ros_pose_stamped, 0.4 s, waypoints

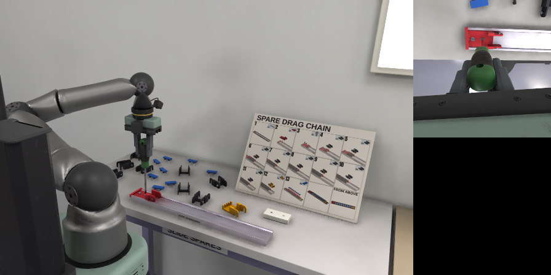R 380 120 179, 0 0 -100, 10 -100 0, 32. Base. Camera -469 -567 603, 83 45 -32, 48 -88 2
pose: {position: {x: 0.3795, y: 0.1199, z: 0.1789}, orientation: {x: -0.999, y: -0.049, z: 0.000, w: 0.002}}
gripper: {position: 0.0315}
base: {forward: 0.0000, left: 0.0000, turn_left: 0.000}

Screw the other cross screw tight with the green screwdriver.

pose: {position: {x: 0.3796, y: 0.1201, z: 0.1817}, orientation: {x: -0.997, y: -0.073, z: 0.000, w: 0.002}}
gripper: {position: 0.0223}
base: {forward: 0.0000, left: 0.0002, turn_left: 0.000}
